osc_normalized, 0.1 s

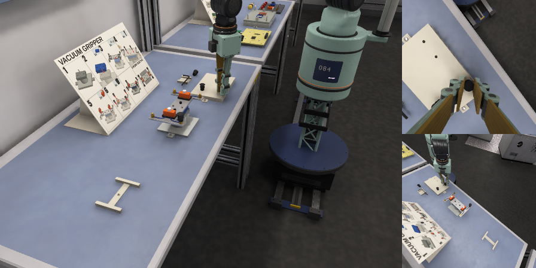R 634 -401 46, -1 0 -100, 70 71 -1, 20. Base. Camera 1777 -49 682, -75 -29 -59, -36 93 0

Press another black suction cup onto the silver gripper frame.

[-0.002, -0.001, 0.011, 0.000, 0.000, 0.000, 1.00, 0.000, 0.000, 0.000]
